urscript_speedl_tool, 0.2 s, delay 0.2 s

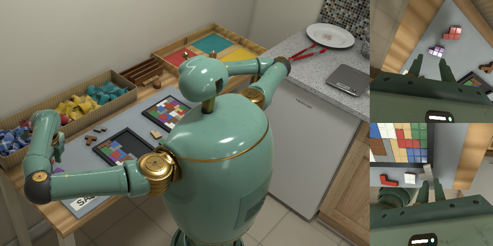R 191 1148 1383, 1 100 0, 45 0 89, 15. L -377 1129 990, 0 100 0, 32 0 95, 42. Base. Camera 1215, 6 67 74, 100 -9 0

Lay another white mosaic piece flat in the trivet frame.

speedl(in_tool([0.141, -0.135, 0.001, -0.02, -0.03, -0.62]), a=5) # right
rq_move(227) # right
speedl(in_tool([0.000, 0.000, 0.000, 0.00, 0.00, 0.00]), a=5) # left
rq_move(158) # left
set_base([0.000, 0.000, 0.00])
